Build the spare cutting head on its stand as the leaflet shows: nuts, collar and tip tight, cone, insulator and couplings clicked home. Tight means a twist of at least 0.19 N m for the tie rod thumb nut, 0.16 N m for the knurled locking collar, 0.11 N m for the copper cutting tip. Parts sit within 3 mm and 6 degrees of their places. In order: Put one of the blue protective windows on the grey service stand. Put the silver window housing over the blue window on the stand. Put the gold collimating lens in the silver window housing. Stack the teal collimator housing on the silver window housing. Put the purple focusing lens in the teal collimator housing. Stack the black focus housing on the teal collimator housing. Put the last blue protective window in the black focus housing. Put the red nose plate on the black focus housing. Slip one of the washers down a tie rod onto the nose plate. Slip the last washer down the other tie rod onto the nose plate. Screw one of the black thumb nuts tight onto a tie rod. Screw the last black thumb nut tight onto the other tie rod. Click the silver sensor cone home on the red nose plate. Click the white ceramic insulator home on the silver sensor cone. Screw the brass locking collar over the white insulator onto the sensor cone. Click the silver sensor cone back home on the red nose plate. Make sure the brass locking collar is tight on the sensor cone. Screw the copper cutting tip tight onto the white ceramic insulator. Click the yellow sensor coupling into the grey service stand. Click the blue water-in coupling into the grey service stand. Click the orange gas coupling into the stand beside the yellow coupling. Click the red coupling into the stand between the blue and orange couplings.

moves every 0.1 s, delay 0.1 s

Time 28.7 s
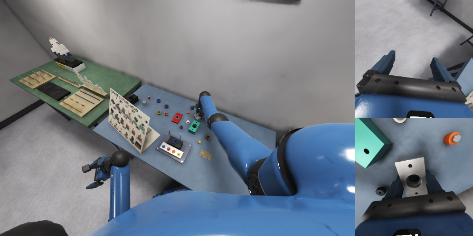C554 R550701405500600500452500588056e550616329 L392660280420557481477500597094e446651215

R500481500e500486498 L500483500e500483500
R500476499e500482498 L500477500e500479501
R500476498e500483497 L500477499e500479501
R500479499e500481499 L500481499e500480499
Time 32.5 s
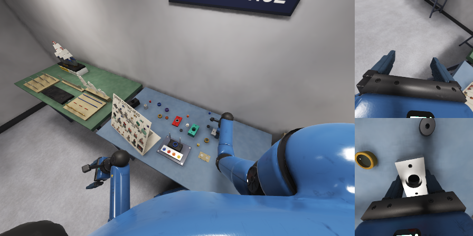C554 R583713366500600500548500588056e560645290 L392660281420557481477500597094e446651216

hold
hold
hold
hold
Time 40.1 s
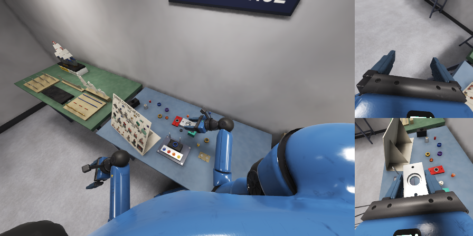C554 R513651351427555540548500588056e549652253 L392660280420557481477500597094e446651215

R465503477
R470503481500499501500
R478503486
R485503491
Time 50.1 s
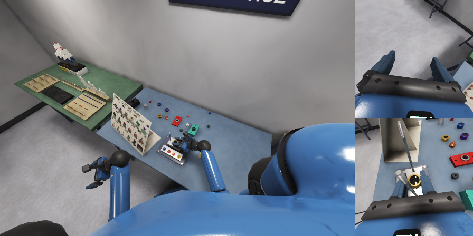C554 R496688340427555540548499588034e553650238 L392660281420557481477500597094e446651216

R500500500
hold
hold
R500502500
R500505500500500500510
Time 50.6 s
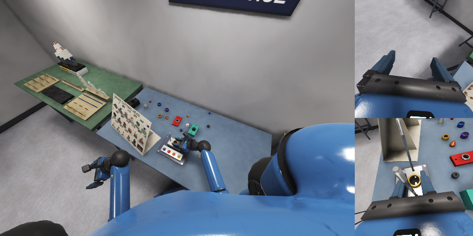C554 R495689340427555540548499588034e553650238 L392660281420557481477500597094e446651216

R500504500
hold
hold
hold
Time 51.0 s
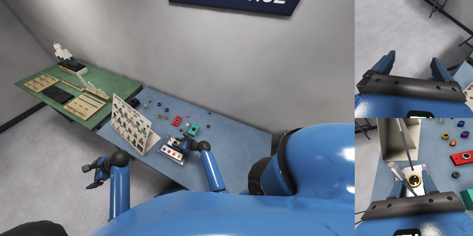C554 R495690340427555540548499588044e553650238 L392660281420557481477500597094e446651216

hold
R503495498
R506488497501499499500
R508481495502496497500
R509479492504491492500
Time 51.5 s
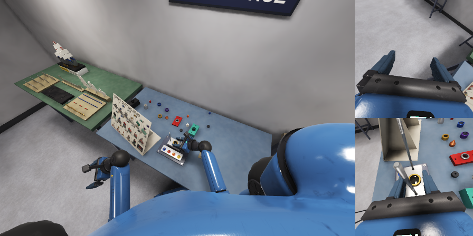C554 R497686339427556540547498588044e553650237 L392660281420557481477500597094e446651216

R513484491507484486500
R517492492509479482503
R522501497509476479500
R525507503508475477517
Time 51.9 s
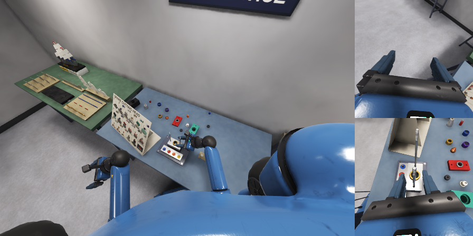C554 R504681336432568529520480596044e551651241 L392660281420557481477499597094e446651216

R528512513508474478500
R531516523508474479520
R531518535509475479500
R530518544509475479505
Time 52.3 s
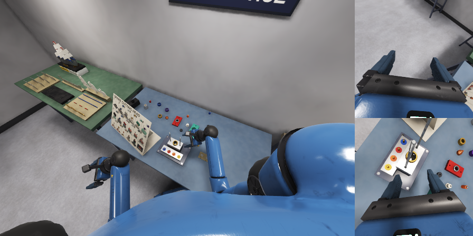C554 R517687343450585515474468591078e550652258 L392660281420557481477499597094e446651216

R528517548508476478500
R526515549506477478500
R521513544503478478500
R517511537500479479500
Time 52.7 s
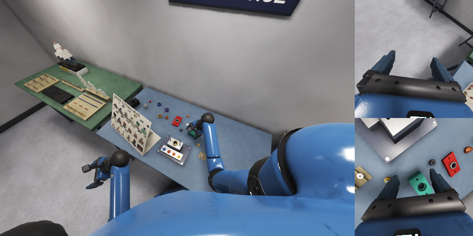C554 R529694364475596510434475571080e548649281 L392660281420557481477500597094e446651215

R512509527497483482500
R508508519496488486500
R504507511497492491500
R502505505498495495500
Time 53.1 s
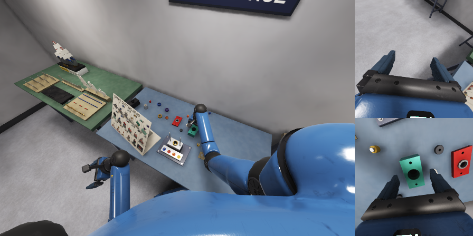C554 R534698375497600502415497553080e545643295 L392660281420557481477500597094e446651215

R501503502
hold
hold
hold
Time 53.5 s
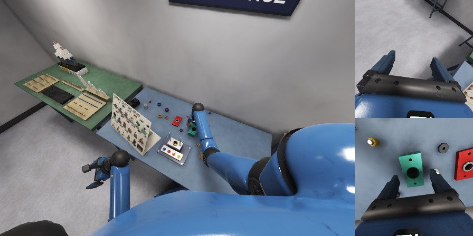C554 R534700375500600500414500551080e544643296 L392660281420557481477500597094e446651216

R500510499
R501520498500501500500
R501522498
R501518499500500500460
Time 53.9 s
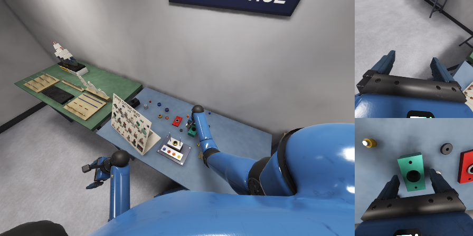C554 R534707375500600500414500552080e545643296 L392660281420557481477500597094e446651216

R500512500500500500460
R500506500500500500460
hold
R500500500500500500460
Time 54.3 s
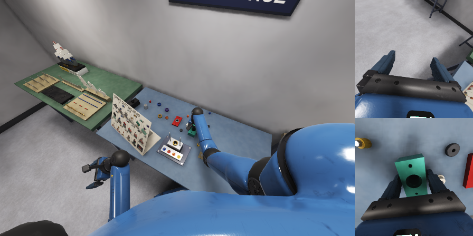C554 R535710375500600500414500551056e545643296 L392660281420557481477500597094e446651216

R500500500500500500460
R500500500501500500490
R500500500500500500490
R500500500500500500490
hold
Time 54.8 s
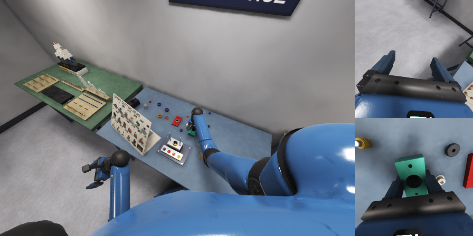C554 R535710375500600500414500552056e545643296 L392660281420557481477500597094e446651216

hold
hold
hold
R500492500
R499485499500503500500
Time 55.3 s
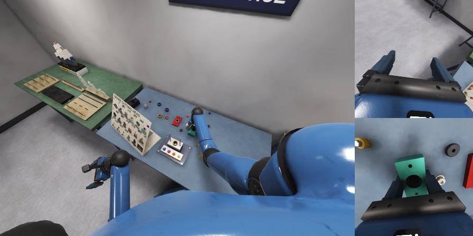C554 R535709375500600500414500552056e545643296 L392660281420557481477500597094e446651215

R496483496500512500500
R493486492500521500500
R490491489501529500500
R488495487501534500500
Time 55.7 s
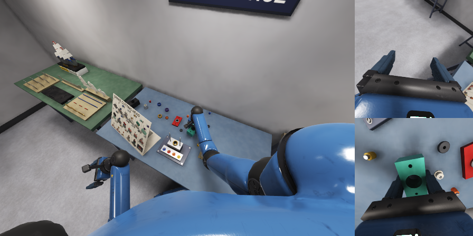C554 R532704372500600500434500575056e544644292 L392660281420557481477500597094e446651215

R488499487500535500500
R489500488500534500500
R491502489500529500500
R492503490500523500500
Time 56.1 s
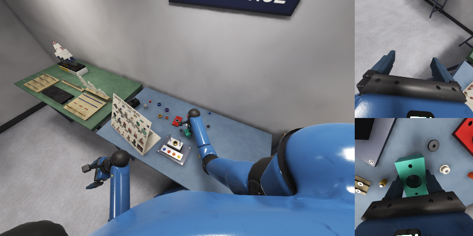C554 R527705366501600500478500598056e543646288 L392660281420557481477500597094e446651215

R494503493500516500500
R496503495500510500500
R498502497500506501500
hold
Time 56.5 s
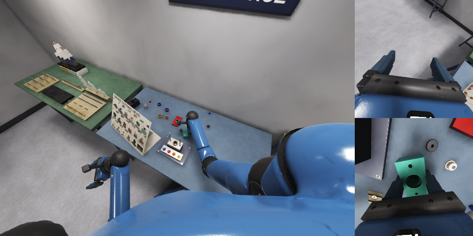C554 R525707364500600500497500600056e543647286 L392660281420557481477500597094e446651215

hold
hold
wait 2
R500501500500500499500
R500504500
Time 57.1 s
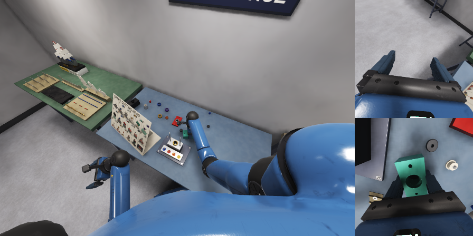C554 R525708364500600500497500600056e543647286 L392660281420557481477500597094e446651215

R500504500
R500503500
R500502499
R500502499500501500514
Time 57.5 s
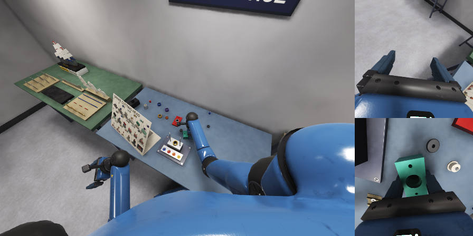C554 R525710364501600500497500600056e543647286 L392660280420557481477500597094e446651215

hold
R500500500500500500500
hold
hold
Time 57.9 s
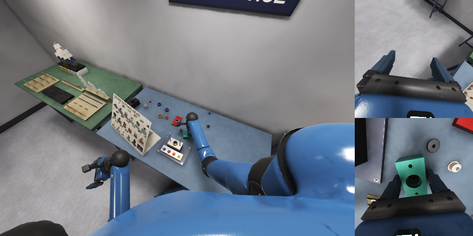C554 R525710364500600500497500600070e543647287 L392660281420557481477500597094e446651216

hold
R500494499
R500487499
R499480499500500502500
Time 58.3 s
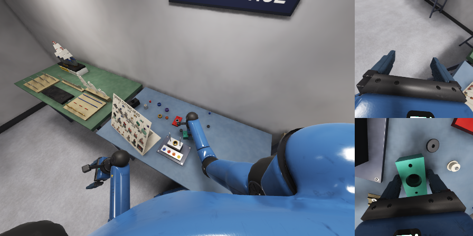C554 R525706364500600500497500600070e543647286 L392660281420557481477500597094e446651216

R499476500500500506500
R498482500499500516500
R497490500498500527508
R497493500499500533500
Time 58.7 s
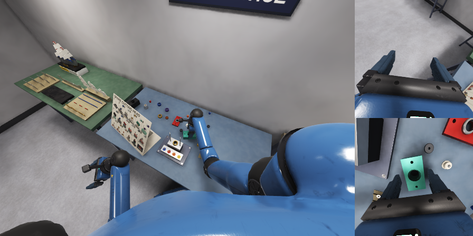C554 R524700364477597499497500600070e547647286 L392661281420557481477500597094e447651216

R497492499499500534510
R498491499499500533500
R499491500499500531500
R499492500499500526500
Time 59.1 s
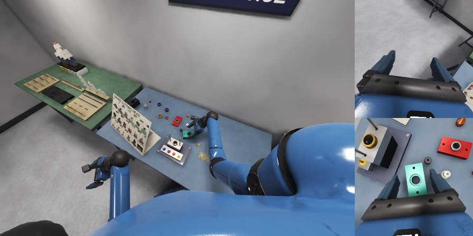C554 R523696364433574498497500600080e553647286 L392660281420557481477500597094e446651216

R500494500499500521500
R501496500500500514500
R501498500500500509500
hold
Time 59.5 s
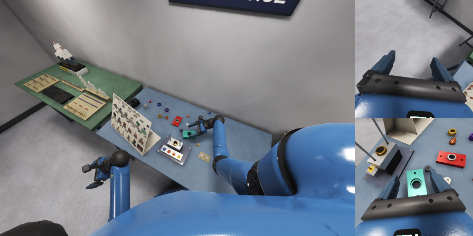C554 R523694364417556498497500600080e556646288 L392660281420557481477500597094e446651216

R500500500499500502500
hold
R500500499500500500500
hold
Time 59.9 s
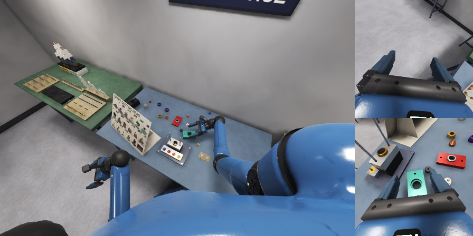C554 R523694364416554497497500600080e556646289 L392660281420557481477500597094e446651216

hold
R500509500
R500519501
R500521501
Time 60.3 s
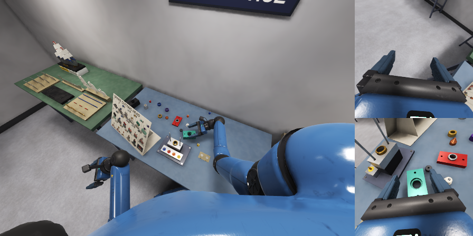C554 R523699364416554497497500600080e557645290 L392660281420557481477500597094e446651216

R500518500500500499460
R500511500500500499460
R500506500500500500460
R500502500501500500460
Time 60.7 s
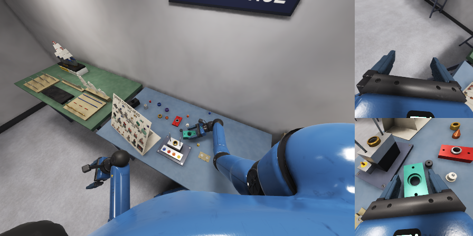C554 R523704364416554497497500600058e557644292 L392660281420557481477500597094e446651216

R500500500500501500460
R500500500500500500490
R500500500500500500490
R500500500500500500490
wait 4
R500494500
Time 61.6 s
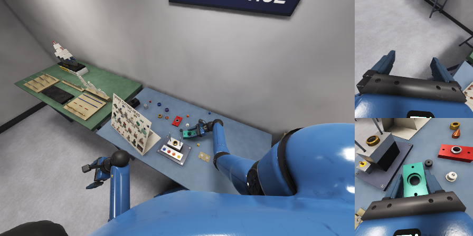C554 R523704364416554497497500600056e557644292 L392660281420557481477500597094e446651216

R500487500
R500478500500502500500
R500470498500504500500
R500464496501506500500
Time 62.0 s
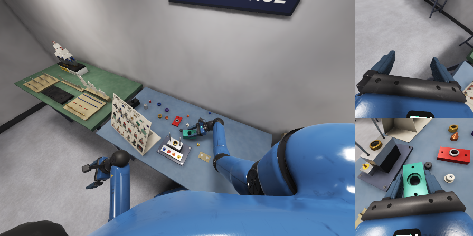C554 R523698364417555499499500600056e556646287 L392660280420557481477500597094e446651215

R500458495501509501500
R501454494500512501500
R501452492500513501500
R501450491500514501500
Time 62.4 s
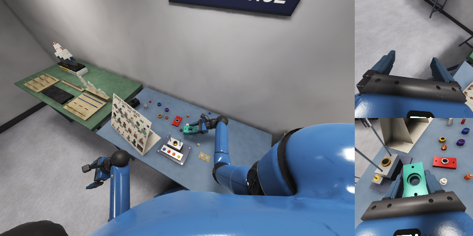C554 R523677361418556515518500598056e554650275 L392660281420557481477500597094e446651215

R501448490500515501500
R501448489501515501500
R502451488501514501500
R502458488500511501500
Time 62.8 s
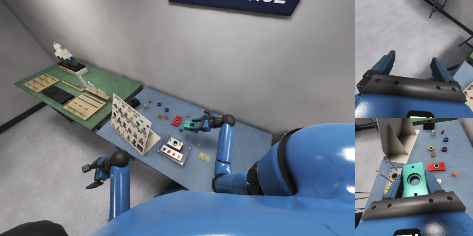C554 R524657357423555531537500593056e552652264 L392660281420557481477500597094e446651215

R501467490500507500500
R500482493501504500500
R500495495
R501500497500501501500
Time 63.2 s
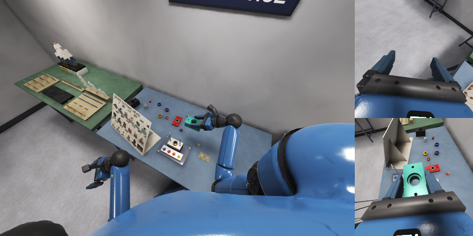C554 R524646353426555539547499588056e551652261 L392660281420557481477500597094e446651215

hold
R500499499
hold
hold
hold
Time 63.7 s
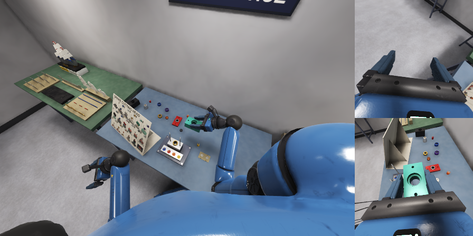C554 R525647353427555540547500588056e551652261 L392660281420557481477500597094e446651215

R486499493
R471499487
R461500482
R457501479501500501500
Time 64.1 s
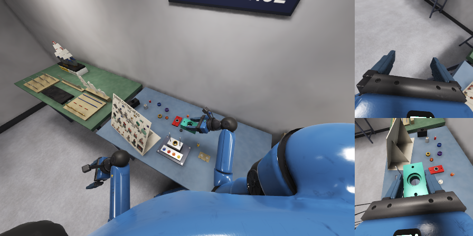C554 R514647348427555540548500588056e549652254 L392660280420557481477500597094e446651215

R458503480
R463504482
R473503487
R483503492
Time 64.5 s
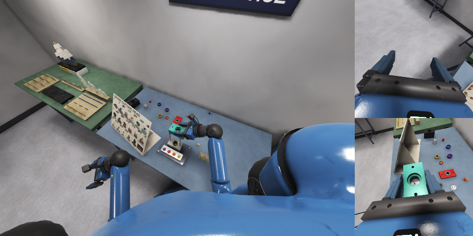C554 R498649341427555540548499588056e551651246 L392660281420557481477500597094e446651216

R492502495
R497502498
R500503499
R500504499
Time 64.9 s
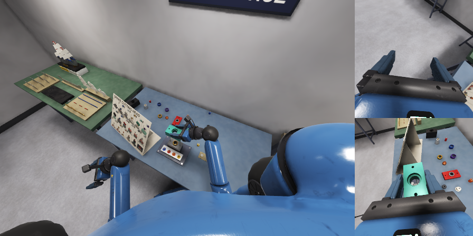C554 R495652340426555540547500588056e552651244 L392660281420557481477500597094e446651215

R500505500
R500505500
R501503499
hold
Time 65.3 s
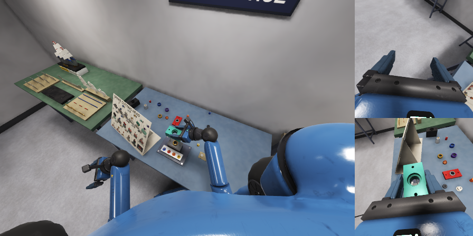C554 R495654340426555540547500588056e552651243 L392660281420557481477500597094e446651215

hold
hold
R500512500
R500526500
R500533499
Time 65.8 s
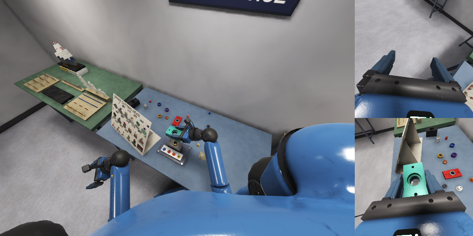C554 R495658340426555540547500588056e553651241 L392660281420557481477500597094e446651215

R501533499
R501534499
R501532499
R500526499
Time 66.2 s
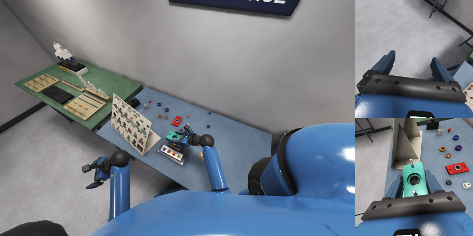C554 R495675340426554540547500588056e553650238 L392660281420557481477500597094e446651216

R500520499
R501514499
R501509500500500500510
R500504500500500500508
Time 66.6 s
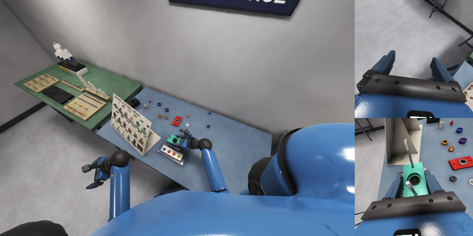C554 R495682340426555540547500588056e553650238 L392660281420557481477500597094e446651215

hold
hold
hold
hold
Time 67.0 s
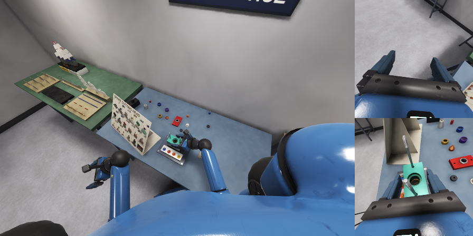C554 R495683340426554540547500588064e553650238 L392660281420557481477500597094e446651216

hold
hold
R500493500
R500485500
R500476500
